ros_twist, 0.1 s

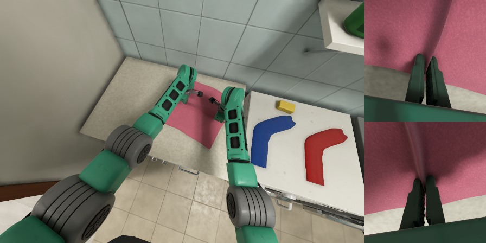R 584 -110 858, 1 0 -100, 97 -25 1, 6. L 640 103 859, 0 0 -100, -97 24 -1, 6. Base. Camera 254 15 1549, 35 10 -93, 27 -96 0

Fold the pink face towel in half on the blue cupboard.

right_twist: {linear: {x: 0.000, y: 0.000, z: 0.000}, angular: {x: 0.00, y: 0.00, z: 0.00}}
right_gripper: {position: 0.005}
left_twist: {linear: {x: 0.000, y: 0.000, z: 0.000}, angular: {x: 0.00, y: 0.00, z: 0.00}}
left_gripper: {position: 0.006}
cmd_vel: {linear: {x: 0.000, y: 0.000}, angular: {z: 0.00}}
